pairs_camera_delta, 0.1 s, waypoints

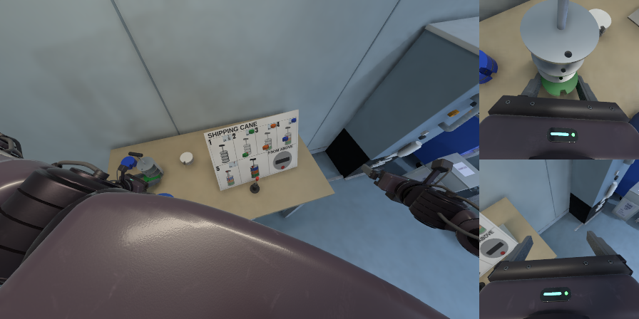R 486 48 536, 29 -29 92, 93 32 -19, 110. L -435 89 786, 30 -18 94, 91 36 -22, 66. Base. Camera 751, 0 -51 -86

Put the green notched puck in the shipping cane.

R: position x=+0 y=+0 z=+0 rotation rx=+0.0 ry=-0.1 rz=-0.2 | L: position x=+0 y=+0 z=+0 rotation rx=+0.0 ry=+0.2 rz=+0.3 grip=+11 | base forward=+0 left=+0 turn_left=+0.0
